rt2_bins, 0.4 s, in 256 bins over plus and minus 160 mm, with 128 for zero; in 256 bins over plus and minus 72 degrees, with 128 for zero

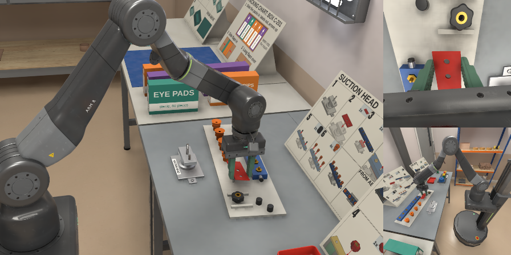R 631 80 50, 1 0 -100, -100 1 -1, 42. Base. Camera 226 -861 809, 22 83 -52, 97 -24 4

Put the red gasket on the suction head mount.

0 88 159 152 128 120 129 179 128 128 128
